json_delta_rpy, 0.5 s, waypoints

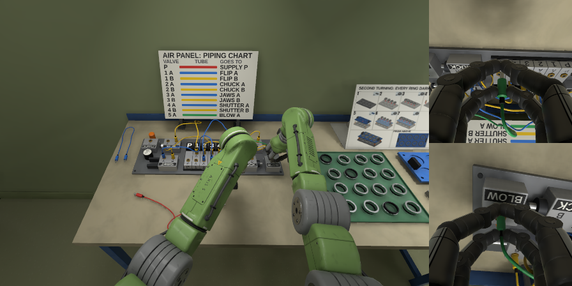R 684 -254 81, 23 4 -97, -18 98 0, 0, tips 18 -5 145, 18 5 145, -18 9 146, -18 -8 146. L 573 -56 148, 43 1 -90, 0 100 1, 0, tips 18 6 146, 18 -7 146, -18 -9 147, -18 15 147. Base. Head 0 46. Camera 110 -1 750, 70 0 -72, 0 -100 0

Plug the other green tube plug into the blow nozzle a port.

{"right": {"position": {"x": -0.8, "y": 1.1, "z": -4.0}, "rotation": {"roll": 0.1, "pitch": 1.6, "yaw": 0.1}, "thumb": {"thumb_x": 0.0, "thumb_y": 23.0, "thumb_z": -14.5}, "index": {"index_x": 0.0, "index_y": -33.4, "index_z": -23.6}, "middle": {"middle_x": 0.0, "middle_y": -37.1, "middle_z": -24.5}, "ring": {"ring_x": 0.0, "ring_y": 37.8, "ring_z": -25.5}}, "left": {"position": {"x": 1.8, "y": -0.4, "z": -0.8}, "rotation": {"roll": 0.0, "pitch": 0.1, "yaw": 0.0}, "thumb": {"thumb_x": 0.0, "thumb_y": -2.6, "thumb_z": -1.2}, "index": {"index_x": 0.0, "index_y": 4.7, "index_z": -2.0}, "middle": {"middle_x": 0.0, "middle_y": 6.8, "middle_z": -2.4}, "ring": {"ring_x": 0.0, "ring_y": -9.9, "ring_z": -3.8}}, "base": {"forward": -0.1, "left": -0.1, "turn_left": 0.0}}
